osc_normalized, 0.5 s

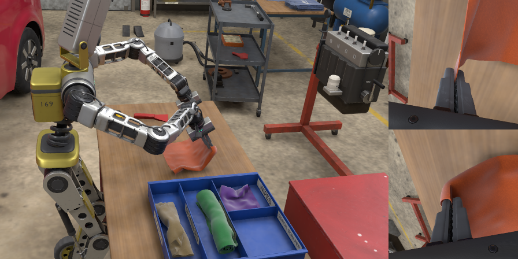R 590 -99 115, 50 3 -86, -86 -3 -50, 2. L 591 135 127, 50 0 -87, -87 0 -50, 2. Base. Camera 67 -1705 1130, 24 84 -49, 97 -23 7

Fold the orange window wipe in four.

[0.159, 0.003, -0.022, 0.000, -0.052, 0.003, 1.00, 0.163, 0.021, -0.021, -0.006, -0.062, -0.004, 0.96, 0.000, 0.000, 0.000]
